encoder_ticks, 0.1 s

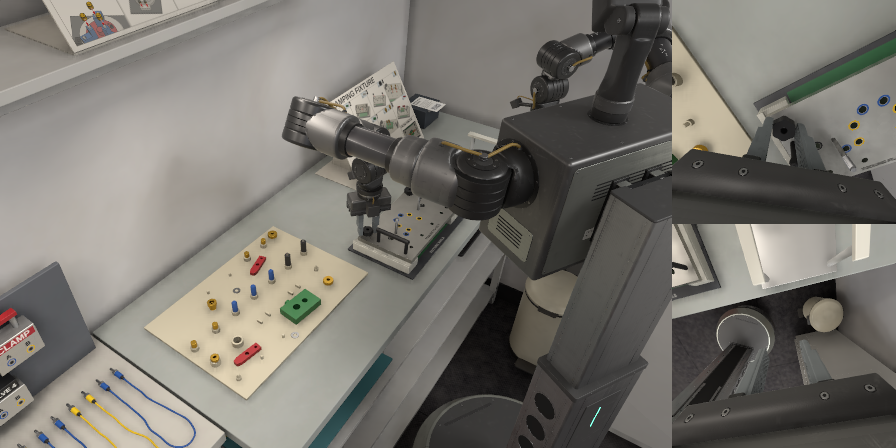R joints 109 37 -116 127 -70 3 -33, 427 -252 200, 0 0 -100, 50 -87 0, 44. L joints 93 33 -123 108 -59 -7 -27, 469 255 72, 1 0 -100, -18 -98 0, 31. Torso joints 852. Base. Camera -552 832 1043, 70 -33 -63, -43 -90 0
3284,2471,724,3492,1257,2084,1672,44,3107,2424,651,3282,1373,1965,1738,31,852,0,0,2048

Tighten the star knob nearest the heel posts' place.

3285,2471,724,3493,1257,2084,1673,44,3113,2419,639,3284,1381,1969,1558,45,852,0,0,2048
